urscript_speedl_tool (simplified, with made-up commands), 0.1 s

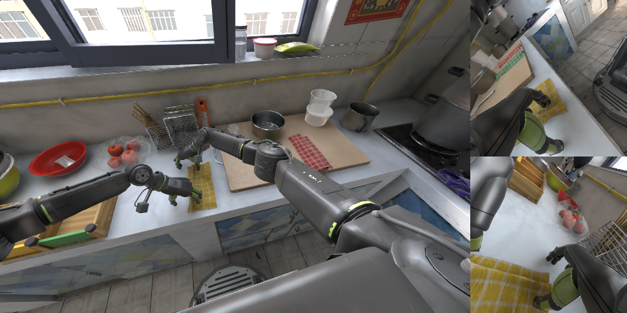R -219 592 464, -5 100 0, -99 -5 9, 74, tips 15 2 125, 24 91 126, 6 91 125, -10 40 66, -22 39 59. L -196 593 286, -2 100 0, -98 -2 -19, 75, tips 15 -2 124, 23 -92 125, 6 -92 125, -10 -40 66, -21 -39 59. Base. Head -15 48. Camera 610, 0 74 67, 100 0 0

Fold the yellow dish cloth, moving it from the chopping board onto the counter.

right: speedl(in_tool([0.005, 0.042, 0.004, 0.08, 0.00, 0.04]), a=5)
right: rq_move(62)
right: set_thumb([0.000, 0.000, 0.000])
right: set_index([0.000, 0.000, 0.000])
right: set_middle([0.000, 0.000, 0.000])
right: set_ring([0.000, 0.000, 0.000])
right: set_little([0.000, 0.000, 0.000])
left: speedl(in_tool([0.000, 0.037, 0.000, 0.00, 0.00, 0.00]), a=5)
left: rq_move(59)
left: set_thumb([0.000, 0.000, 0.000])
left: set_index([0.000, 0.000, 0.000])
left: set_middle([0.000, 0.000, 0.000])
left: set_ring([0.000, 0.000, 0.000])
left: set_little([0.000, 0.000, 0.000])
set_base([0.000, 0.000, 0.00])
set_head([0.00, 0.00])
